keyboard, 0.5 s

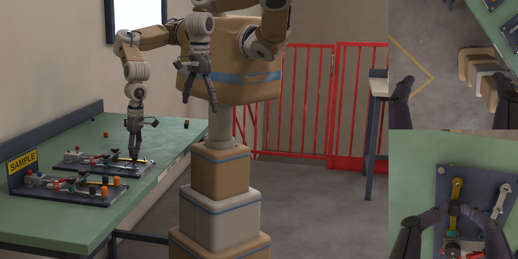R -218 568 1675, -5 100 1, -21 0 -98, 13, tips 0 -13 144, 0 16 146. L 15 319 1415, 0 100 0, -58 0 81, 126, tips 0 75 146, 0 -74 147. Base. Camera 1472, 0 27 96, 100 0 0

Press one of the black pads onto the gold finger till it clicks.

R> a1 r8 s1 z5 thumb 0 -28 13 index 0 41 21 L> a1
